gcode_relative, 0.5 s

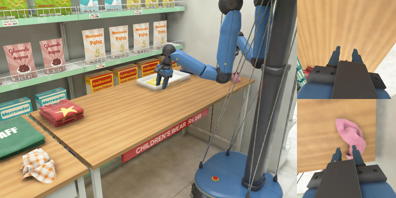R 323 -373 932, 20 -5 -98, -3 -100 4, 37. L 389 371 943, 26 -1 -97, -96 5 -26, 40. Base. Camera -518 1423 1454, 64 -66 -40, -72 -69 -1

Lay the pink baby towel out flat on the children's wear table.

T1 G91 G1 X-9.0 Y-6.5 Z-5.8 A-0.8 B1.8 C13.7 S33.6
